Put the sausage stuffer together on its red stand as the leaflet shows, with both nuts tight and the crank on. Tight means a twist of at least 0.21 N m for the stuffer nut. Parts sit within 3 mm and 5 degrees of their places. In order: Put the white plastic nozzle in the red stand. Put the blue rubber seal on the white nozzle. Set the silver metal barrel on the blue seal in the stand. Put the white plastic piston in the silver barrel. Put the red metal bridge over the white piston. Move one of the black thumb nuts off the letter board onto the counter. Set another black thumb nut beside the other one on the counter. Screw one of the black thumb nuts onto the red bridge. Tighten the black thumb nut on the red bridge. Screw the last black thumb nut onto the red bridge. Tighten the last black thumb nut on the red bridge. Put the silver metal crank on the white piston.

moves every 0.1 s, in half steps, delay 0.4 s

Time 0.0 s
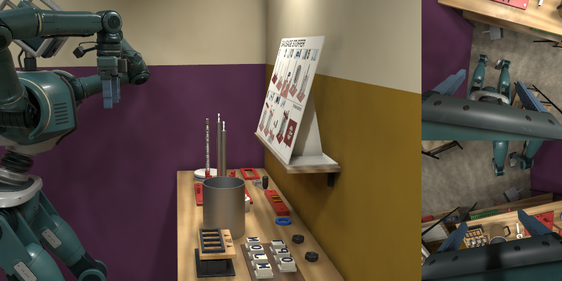C511 R433540569500600500496500600110e376490519 L419546650501600500504500400110e431525716

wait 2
R501500496500504500500
R501500490501510498500
R501502484501516498500
R500502479503522497500
R502502473503528497500
R502504467503534497500
R502506463504540495500
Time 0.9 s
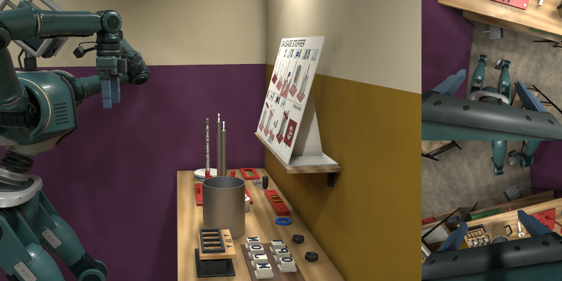C511 R433540567501600500503499600110e375491518 L419546650501600500504500400110e431525716

R500510460506546496500
R501514458508550496500
R502516456508554496500e477538474
R502520456509558499500
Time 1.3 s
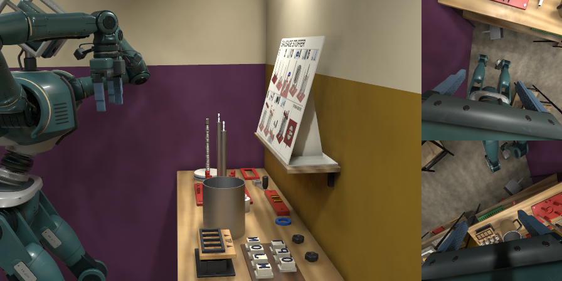C511 R434541560505600503528496596110e370494514 L419546650501600500504500400110e431525716

R502526456513562500500
R500530460513562500500e482550471
R501534465514562502500
R504540470515566505500e492558474
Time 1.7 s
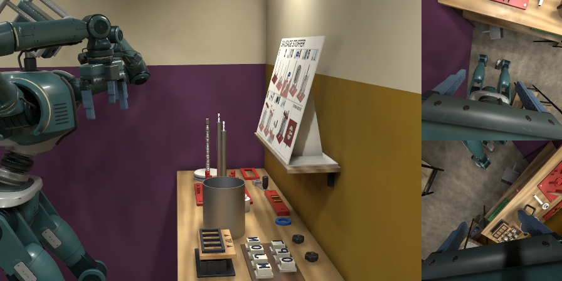C511 R434544552509599506559490580110e366500510 L419546650501600500504499400110e431525716

R507544477515566505500e497564476
R509546486517564507500e502564480
R510548495516564509500e510564482
R514550502516564509500e518566485
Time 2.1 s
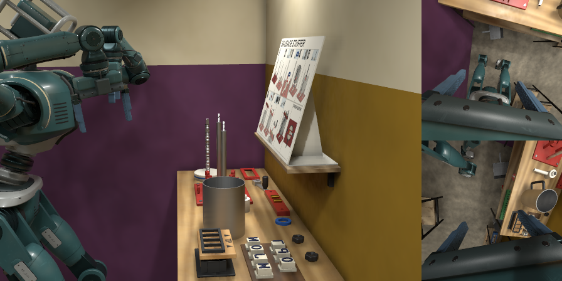C511 R434551543512599512590484542110e362511504 L419546650501600500504500400110e431524716

R519550512515560511500e525562489
R522548524515558513500e534558492
R524548531514556515500
R525542540511554512500
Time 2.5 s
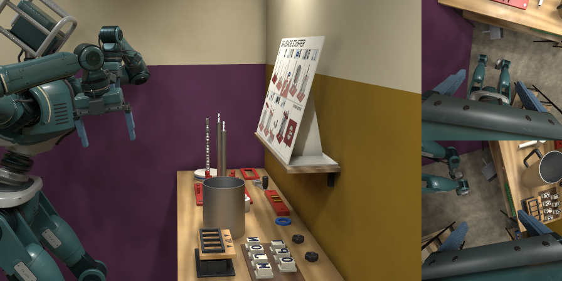C511 R437561540513597518599488492110e363525499 L419546650501600500504499400110e431525716

R525540546508552513500e551546504 Le500502500
R526532550506550513500
R530528558505550510500e561528511
R527528559503546509500e560518515
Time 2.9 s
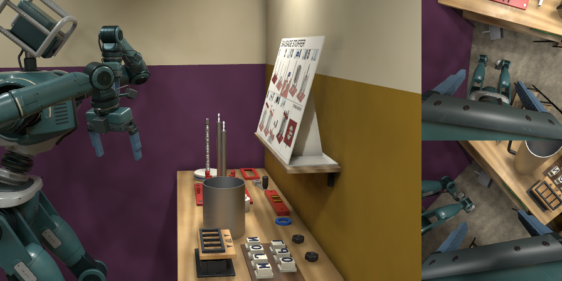C511 R441572546513596523586501450110e370538497 L419546650501600500504500400110e430524715

R526520557500544506500e562510518
R521516557498542506500e564506523
R520510555497540503500e560500523
R519508552496538501500e557492525
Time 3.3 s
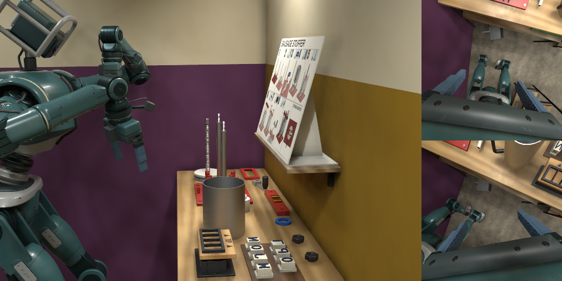C511 R448580559513597522558510419110e386548500 L419546650501600500504500400110e431525715

R518506548496536499500e553486525
R517504543495534496500e550484527
R514502540494532494500e544480525
R514500536494530492500e542476526
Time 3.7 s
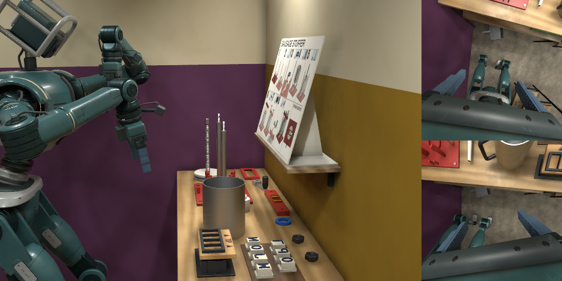C511 R452582571516598515531509405110e399548505 L419546650501600500504500400110e431525715

R511498531495528490500e534474524 Le500504500
R510498526495526490500e531476522
R510496522497524491500e528476524
R509496518497520491500e523478520
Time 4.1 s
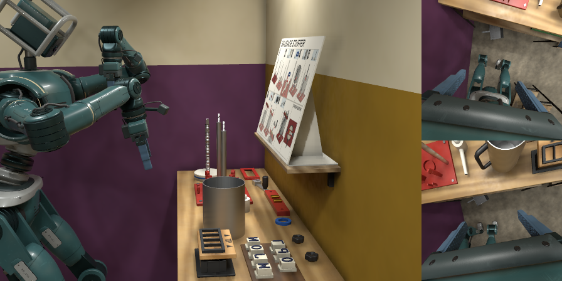C511 R455583579522597507510505401110e407545510 L419546650501600500504500400110e431524715

R508496513497518491500e519476519
R507498511496514492500
R505498510498512493500e512482514
R504498506500510494500
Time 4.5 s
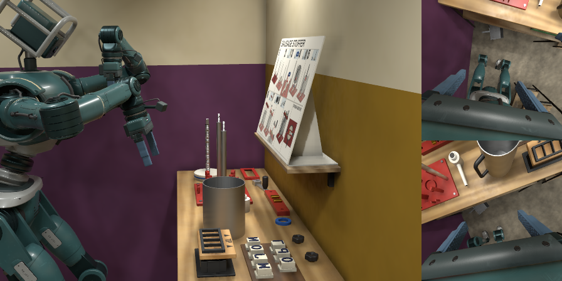C511 R457582584530595498490501400110e414540515 L419546650501600500504500400110e431525715

R503496505499506496500
R501498503
hold
hold
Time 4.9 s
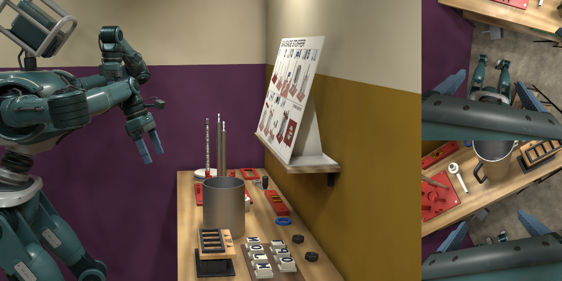C511 R459582586536593493479500402110e418535519 L419546650501600500504500400110e431525715

hold
R500496500e499490502 L500496500
R500486500e500480500 L500486500e499484502
R500472500e500470500 L500472500e499468502
R500460500e500460500 L500460500e499458502
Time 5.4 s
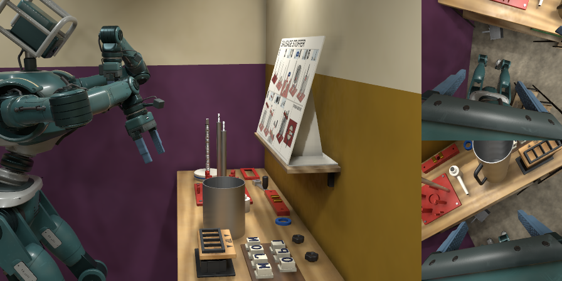C511 R459582587536593492478500402110e419534520 L419546650501600500504500400110e431525715

R500450500e500454500 L500450500e498452499
R500446500e500454500 L500446500e499452497
R500452500e500456500 L500454500e501456498
R500458500e500456500 L500458500e500458500
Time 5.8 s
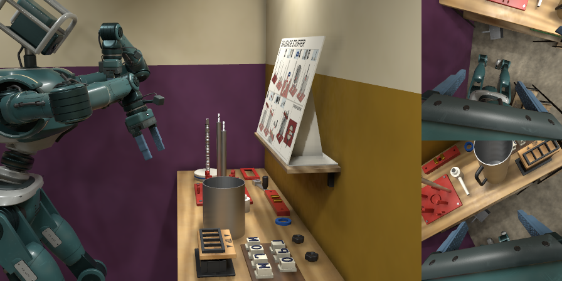C511 R459578587536593492478500402110e419530520 L419542650501600500504500400110e431521715

R500460500e500458500 L500458500e500458500
R500458500e500460500 L500458500e500460500
R500460500e500460500 L500462500e500462500
R500464500e500462500 L500466500e500464500
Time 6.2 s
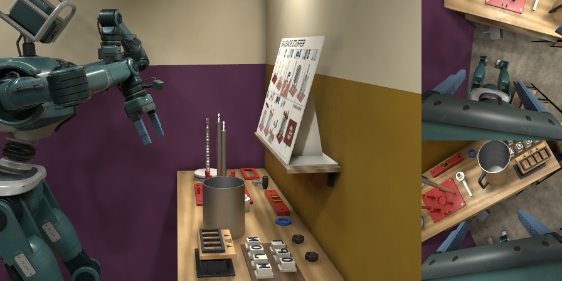C511 R459566587536593492478500402110e419518520 L419530650501600500504500400110e430508715

R500468500e502464501 L500468500e500464500
R500476500e502468501 L500474500e501468503
R500488500
hold
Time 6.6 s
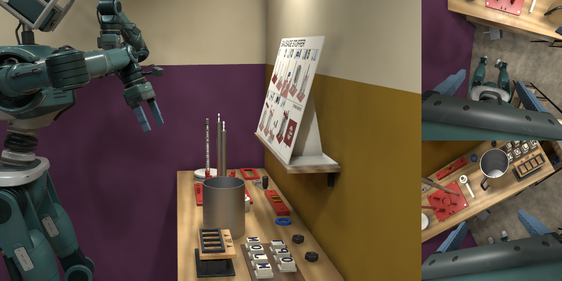C511 R459558587536593492478500402110e419511520 L419522650501600500504500400110e430502715

hold
hold
hold
hold
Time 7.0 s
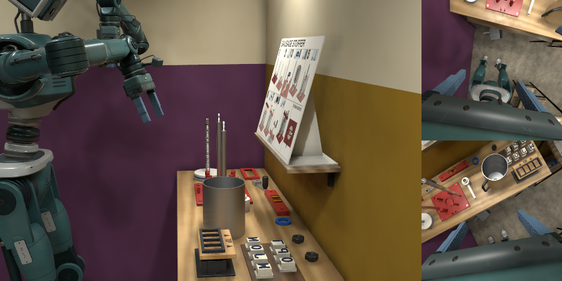C511 R459553587536593492478500402110e419505520 L419518650501600500504500400110e431496716

B501498502
B503493507
B505488513
B507483518
B509479522
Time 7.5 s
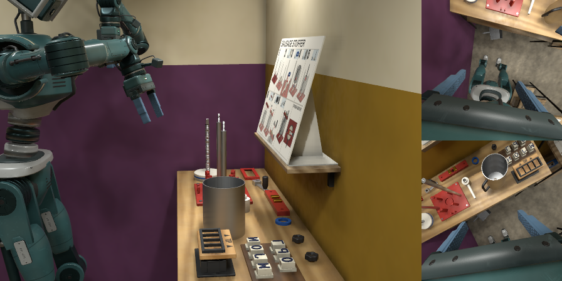C511 R459553587536593492478500402110e419505519 L419517650501600500504500400110e431496715

B511475526
B513472529
B515469533
B516467535
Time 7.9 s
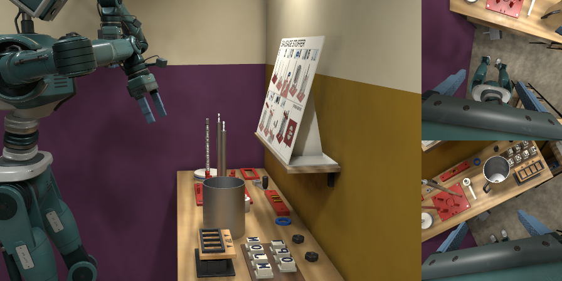C511 R463553586536593493482500402110e425505517 L420517647501600500508499400110e430496714

B516465537
B516464538
B517464538
B517465537
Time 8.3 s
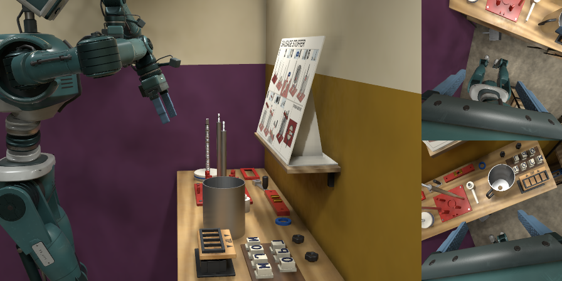C511 R474553584537593497492500400110e446505512 L426517641501600500518500402110e428496707

B516467536
B514469534
B513471532
B512473528
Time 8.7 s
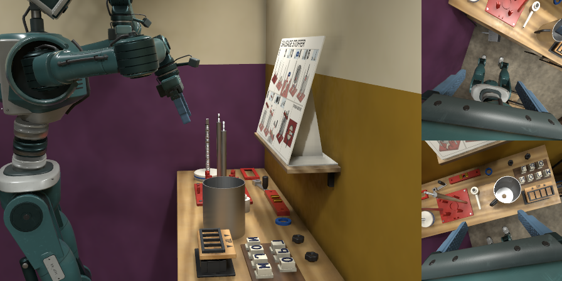C511 R485553584537593501502500400110e462505509 L431517635501600500528500404110e427496702

B511477524
B508481520
B506486515
B504491509
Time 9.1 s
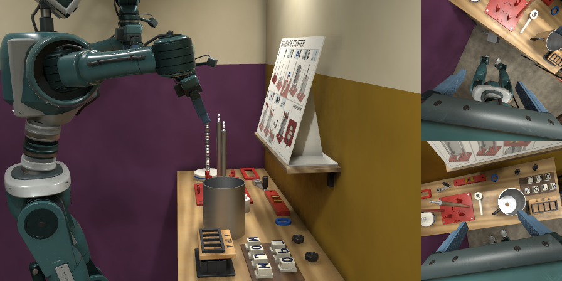C511 R497553585537593505513500401110e482505508 L438517630501600500538500407110e427496696

B502496504
hold
hold
hold
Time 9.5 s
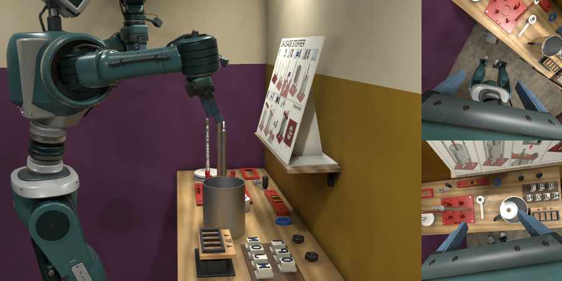C511 R505553586536593507519500402110e495505508 L443517627501600500544500410110e427496692

hold
hold
R500508506500500500495 L503504505500500500495e494498506
R501520515500502500489 L506508513500498500490e485496514
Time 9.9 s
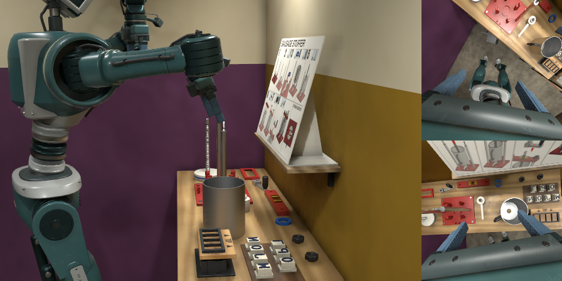C511 R505553586536593507520500402110e495505508 L443517627501600500544500410110e427496692

R502532526 L512512523e477494520
R504542533501504498494 L516516528500498500494e469492524
R505548537 L517518533500496500500e467490525
R505550535501504498493 L517518533500496500495e467492525
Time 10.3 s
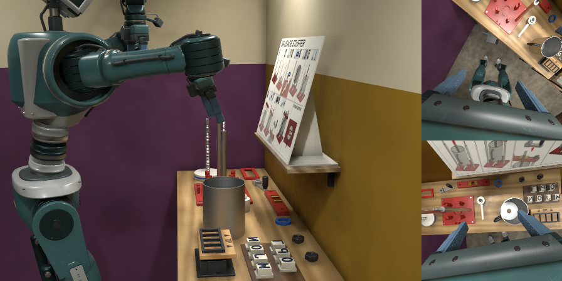C511 R505553586536593507519500402106e495505508 L443518627501600500544500410110e426496693

R508552534501504498500 L517520533500496500500e467490523
R511556531501504498494 L517520533500496500495e468492521
R512554529501504496500 L519518533e469490517
R511554525501504498494 L519520533500496500495e470490515
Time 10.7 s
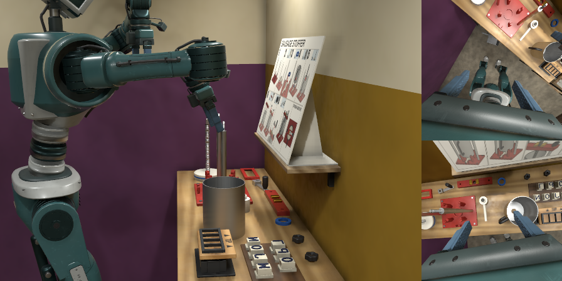C511 R506564594537593506517500401089e499510518 L447521634501600500547500412091e418494699

R511552525501504498500 L517518533e473490512
R512552523501504498494 L517518533501496498495e475492511
R512552521501504498500 L519518533501496498500
R513552519501504498500 L519518533500496500495
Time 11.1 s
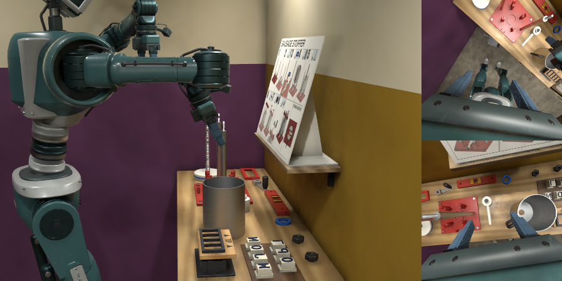C511 R508574600539592505514500401080e500514524 L450525641501600500548500412085e413492702

R516552516501504498500 L519520533
R520552509501504498500 L516520535500496500495
R519552506501504498500 L516520535
R520550504501504498500 L517520533500496500495
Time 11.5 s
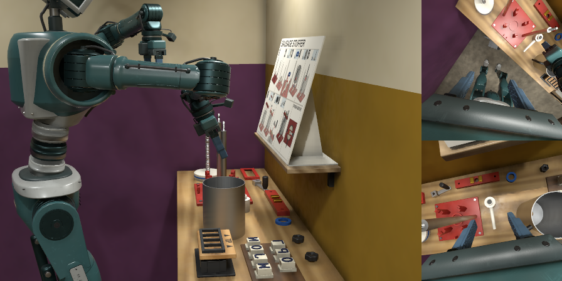C511 R510586605540592504510500401068e501520530 L454529648501600500551500414075e408491705

R520552502501502498500 L519520533
R521554500 L519518533501496498495
R521550499 L517514531501496498500e492502504
R521544500 L515514526500498500495
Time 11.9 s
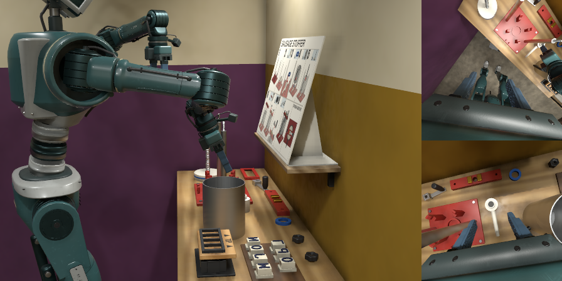C511 R514597607541591503507500400068e500527534 L458534655501600500553499415065e406495707

R516534501 L510510520502498501500
R510520501 L506508513
R504508499 L503504505
hold
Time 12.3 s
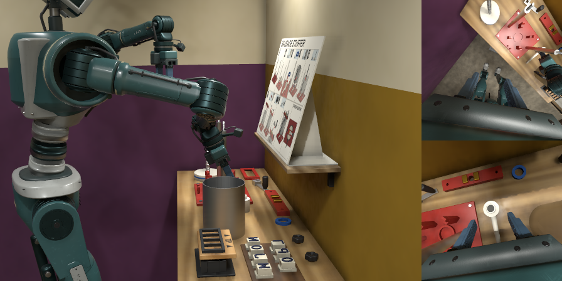C511 R520610608542591502506500400068e498534537 L462538663501600500556499417051e404498708

R500500500
hold
R500502500500500500503 L500500500500500500494
R502504501e501496504 L501500503
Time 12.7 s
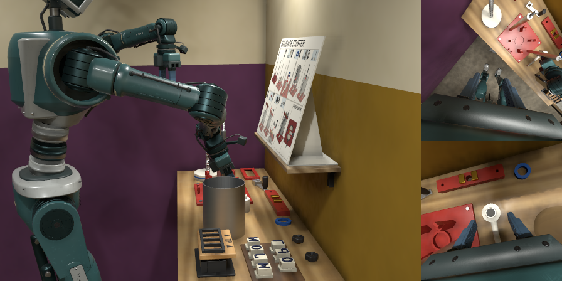C511 R522614608542591502506500400068e498535537 L463540666501600501556500417050e404498709

R504510501500500500495 L504502508498498499494
R508518502 L506504513498498499496
R510526503 L509504518500498500500
R511528504 L512504521
R513528500 L512506521500498500500
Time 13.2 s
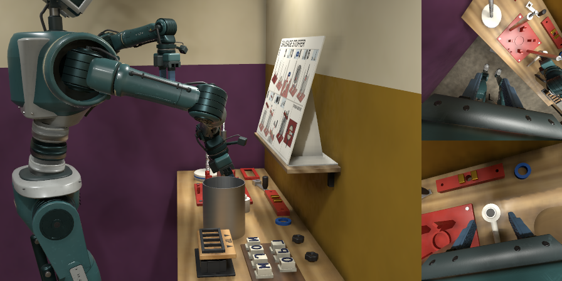C511 R522615608542591503506500400071e498535538 L463539666501600500556500417043e404498709

R513528500 L512504521500496500500
R512526502500500500494 L512504523
R508518501 L512504523500498500500
R504510499 L512506523500498500500
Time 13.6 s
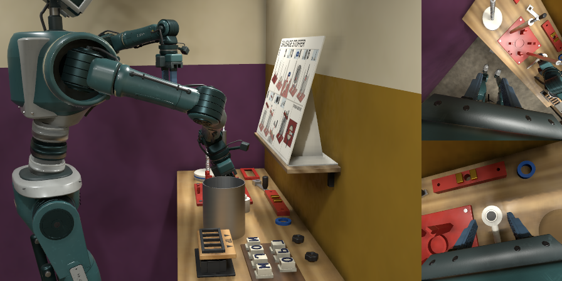C511 R524620609542591502506500400066e497537540 L465540669501600500558499418040e403499709

L510504520
R500502500500500500494 L510502516501498498500
L506502513
R500500500500500500494 L502502507500498500500
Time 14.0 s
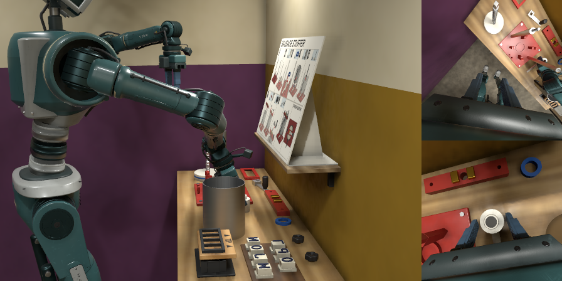C511 R526625609542591502506500400060e496540541 L468541675501600500559499420040e403500709

L501500503
R500500500500500500494
hold
R500500500500500500494
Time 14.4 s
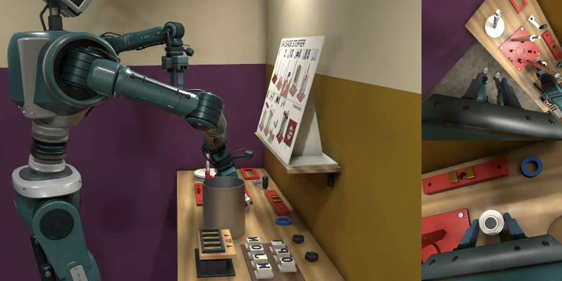C511 R527626609542591502506500400050e496540541 L470542678501600500560499420040e403501710

R500498500
R496488499
R492476499
R481466500500502500500
R470460501
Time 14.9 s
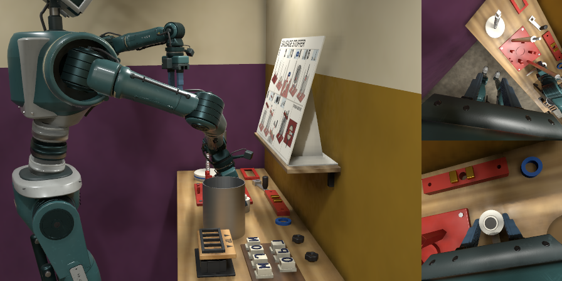C511 R527626609542591502506500400047e496540541 L470542678501600500561499421040e403501709

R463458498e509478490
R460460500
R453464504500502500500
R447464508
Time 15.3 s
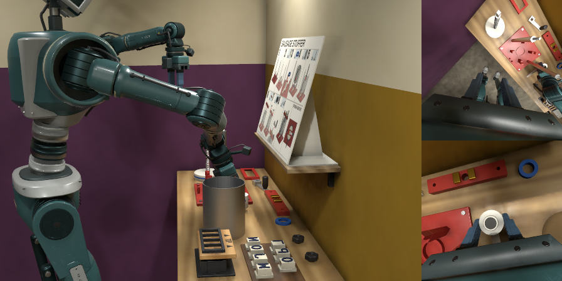C511 R524621608542591502506500400047e497538540 L470542678501600500561499421040e403501709

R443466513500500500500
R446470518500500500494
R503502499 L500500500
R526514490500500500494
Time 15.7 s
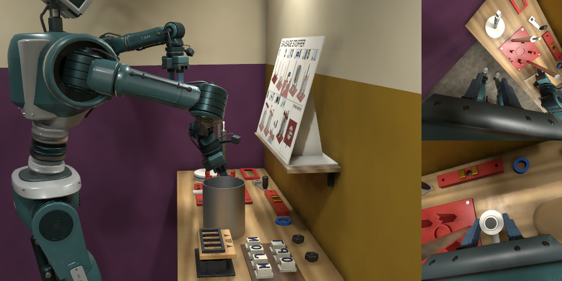C511 R515612609542591502505500400047e498534538 L470542678501600500561499421040e403501709

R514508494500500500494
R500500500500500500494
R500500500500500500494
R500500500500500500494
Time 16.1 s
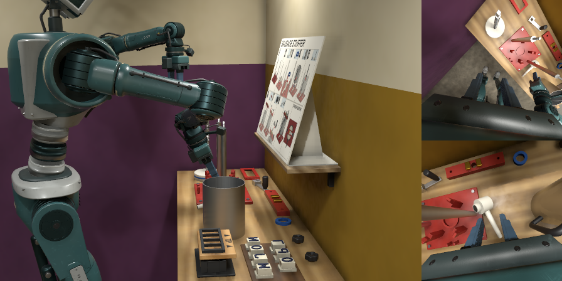C511 R509608610543590502504500400033e498534539 L470542678501600500561499421040e403501709

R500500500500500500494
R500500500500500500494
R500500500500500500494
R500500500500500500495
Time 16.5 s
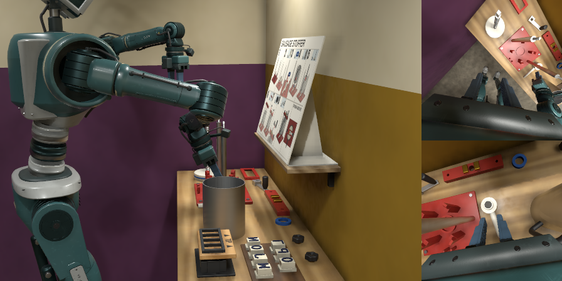C511 R509609610542591502505500400024e498534539 L470542678501600500561499421040e403501709

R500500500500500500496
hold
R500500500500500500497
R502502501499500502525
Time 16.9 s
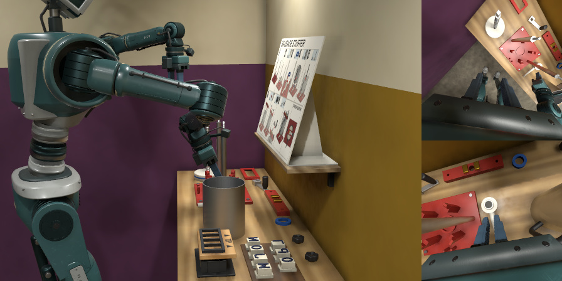C511 R509609610542591502505500400012e498534539 L470542678501600500561499421040e403501709

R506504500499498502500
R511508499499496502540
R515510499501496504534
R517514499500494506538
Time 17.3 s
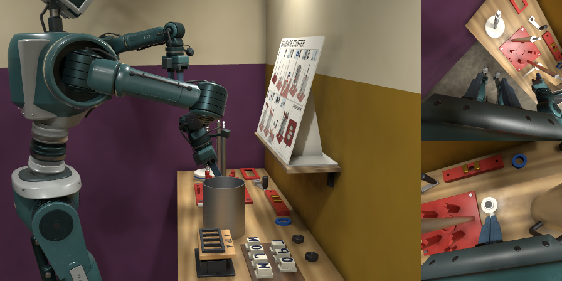C511 R509609610542591502505500400000e498534539 L470542678501600500561499421040e403501709

R516516501498494506500
R516516501498494506523
R514518502500492506500
R514520502500494506500
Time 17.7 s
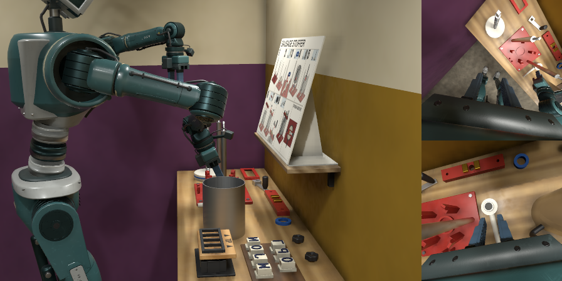C511 R512610610540592503508500400034e498534538 L470542678501600500561499421040e403501709

R514522502500494506500
R513522504500494506500
R511522504498496506500
R510522503498496506500
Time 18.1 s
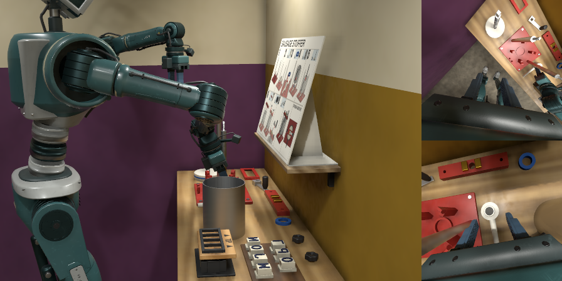C511 R515614610536593504512500401061e498535538 L470542678501600500561499421040e403501709

R509522505500496506500
R508524502
R508524502
R506524502
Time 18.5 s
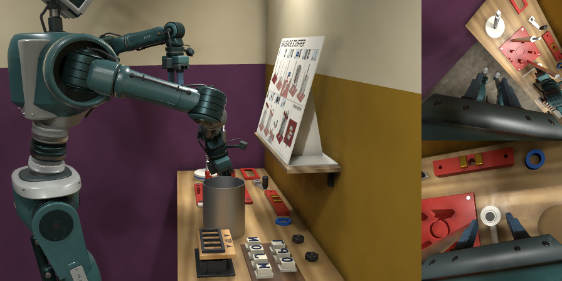C511 R518619611530595505516500401061e497538540 L470542678501600500561499421040e403501709

R504522501
R503520499
R503514499
R500508500
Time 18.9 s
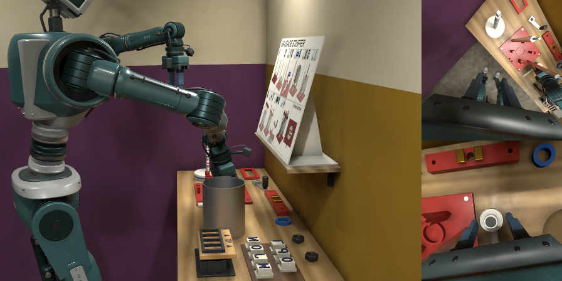C511 R520624611528596505518500402061e497540541 L470542678501600500561499421040e403501709

hold
hold
R500500500500500500497
R500500500500500500507
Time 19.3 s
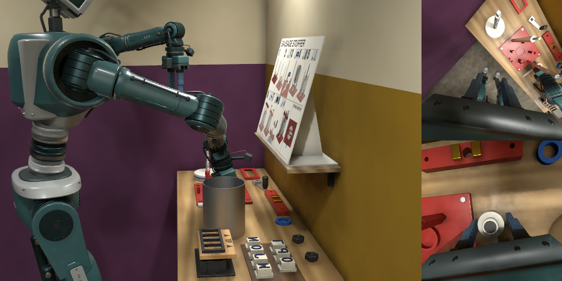C511 R520628611528596505518500402061e496542542 L470542678501600500561499421040e403501709

R500500500500500500460
R500500500500500500460
R500500500500500500460
R500500500500500500460
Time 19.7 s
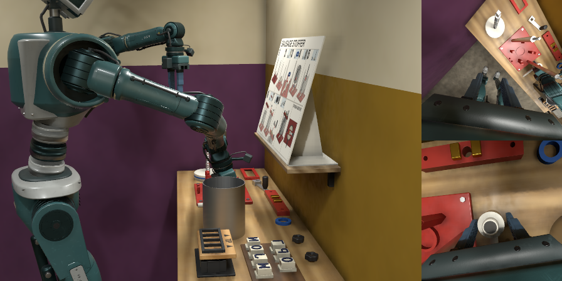C511 R520629612528596505518500402058e496542542 L470542678501600500561499421040e403501709

R500500500500500500490
R500500500500500500490
R500500500500500500490
hold
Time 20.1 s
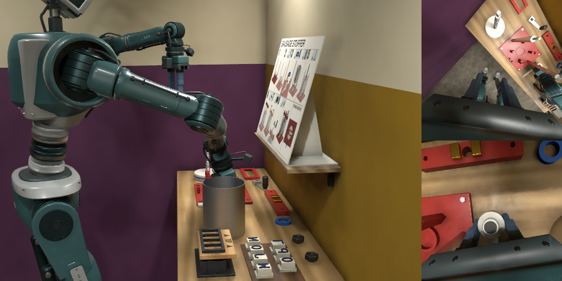C511 R520629612528596505518500402047e496542542 L470542678501600500561499421040e403501709

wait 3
R498494499
R496490499
R494484498e505486497
R494482498
R496486499
R496492499
hold
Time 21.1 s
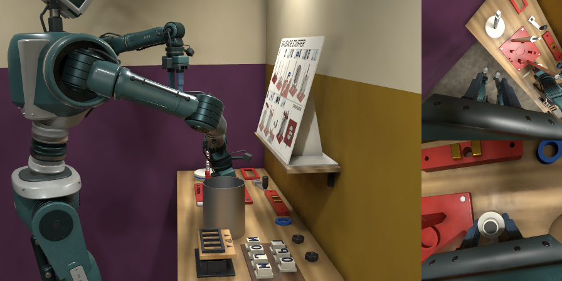C511 R520627611528596505518500402047e496541542 L470542678501600500561499421040e403501709

hold
hold
hold
hold
